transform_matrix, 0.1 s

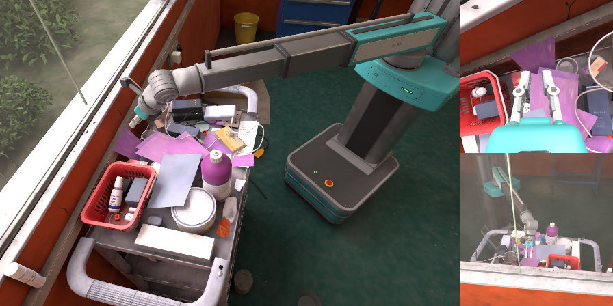R 1016 -348 923, 42 -45 -79, -86 -48 -18, 16. Camera 1161 299 1505, -41 -48 -77, -78 62 2
matrix: 0.300 -0.857 0.419 1.016 -0.747 -0.485 -0.455 -0.348 0.593 -0.177 -0.786 0.923; gripper: 0.016

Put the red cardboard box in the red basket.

matrix: 0.414 -0.748 0.519 1.041 -0.703 -0.625 -0.339 -0.328 0.578 -0.225 -0.784 0.923
